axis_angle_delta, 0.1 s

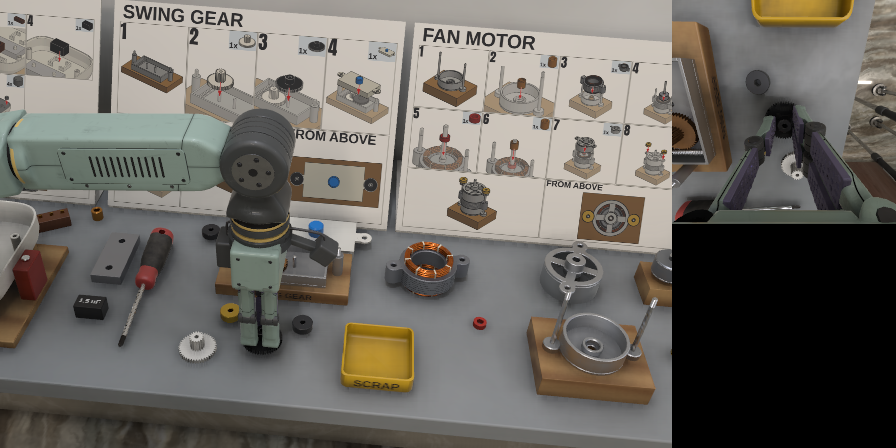R 556 -366 36, 0 0 -100, -98 18 0, 20. Camera -65 -363 686, 78 -11 -62, -10 -99 5

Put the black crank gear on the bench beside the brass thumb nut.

gripper: 2.7
